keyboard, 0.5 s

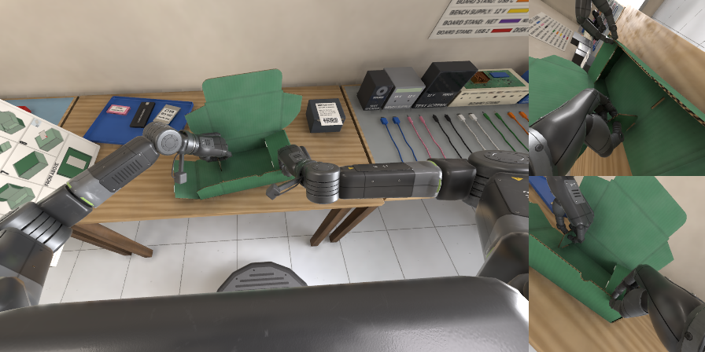R 59 545 357, -7 96 26, -33 -27 91, 0, tips 15 39 124, 16 54 125, 7 44 70, -10 40 62, -21 40 56. L -151 583 420, -4 95 31, -97 4 -23, 0, tips 17 -37 106, 19 -51 108, 6 -45 62, -10 -43 56, -22 -42 51. Base. Head -3 58. Camera 1405, 0 85 52, 100 0 0

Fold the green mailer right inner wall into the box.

R> r2 s1 k9 e2 l2 thumb -1 -1 1 index 0 1 1 middle 0 0 2 ring 0 0 2 little 0 0 1 L> f7 s1 i2
